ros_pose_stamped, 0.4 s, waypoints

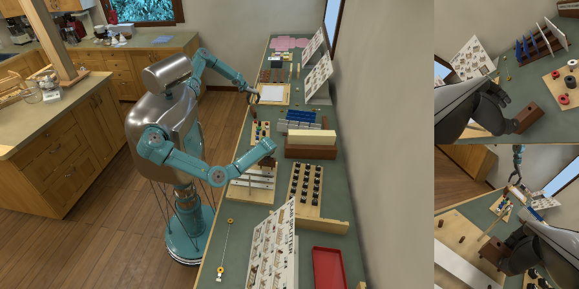R 491 83 951, -1 3 -100, 6 100 3, 15, tips 14 32 125, 21 61 126, 4 62 125. L 339 649 969, 0 0 -100, -90 -44 0, 37, tips 15 -21 124, 21 -73 125, 4 -72 125. Base. Camera 566 -921 1893, -25 73 -63, 96 25 -9
right_pose: {position: {x: 0.4912, y: 0.0827, z: 0.9507}, orientation: {x: -0.029, y: -0.999, z: -0.013, w: 0.005}}
right_gripper: {position: 0.0147}
right_thumb: {thumb_x: 0.0143, thumb_y: 0.0317, thumb_z: 0.1245}
right_index: {index_x: 0.0209, index_y: 0.0606, index_z: 0.1257}
right_middle: {middle_x: 0.0041, middle_y: 0.0621, middle_z: 0.1252}
left_pose: {position: {x: 0.3388, y: 0.6490, z: 0.9686}, orientation: {x: 0.847, y: -0.531, z: 0.001, w: 0.000}}
left_gripper: {position: 0.0366}
left_thumb: {thumb_x: 0.0147, thumb_y: -0.0208, thumb_z: 0.1240}
left_index: {index_x: 0.0208, index_y: -0.0725, index_z: 0.1252}
left_middle: {middle_x: 0.0037, middle_y: -0.0724, middle_z: 0.1252}
base: {forward: 0.0000, left: 0.0000, turn_left: 0.000}

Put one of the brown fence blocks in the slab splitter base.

right_pose: {position: {x: 0.4918, y: 0.0831, z: 0.9465}, orientation: {x: -0.022, y: -1.000, z: -0.012, w: 0.006}}
right_gripper: {position: 0.0001}
right_thumb: {thumb_x: 0.0170, thumb_y: 0.0498, thumb_z: 0.1185}
right_index: {index_x: 0.0204, index_y: 0.0470, index_z: 0.1210}
right_middle: {middle_x: 0.0043, middle_y: 0.0575, middle_z: 0.1234}
left_pose: {position: {x: 0.3386, y: 0.6490, z: 0.9681}, orientation: {x: 0.845, y: -0.535, z: 0.001, w: -0.002}}
left_gripper: {position: 0.0364}
left_thumb: {thumb_x: 0.0148, thumb_y: -0.0207, thumb_z: 0.1240}
base: {forward: 0.0001, left: -0.0002, turn_left: 0.000}
